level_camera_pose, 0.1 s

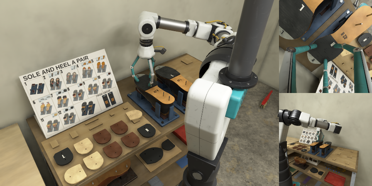R 29 685 964, 0 100 0, -57 0 -82, 69, tips 0 -42 199, 36 20 199, -34 20 199. Base. Camera 823, 0 62 78, 100 0 0
R507671491500600500443500418069t500500500i500500500m500500500 B500500500

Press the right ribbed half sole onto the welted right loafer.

R507671491500600500443500418078t500497501i504503501m495503501
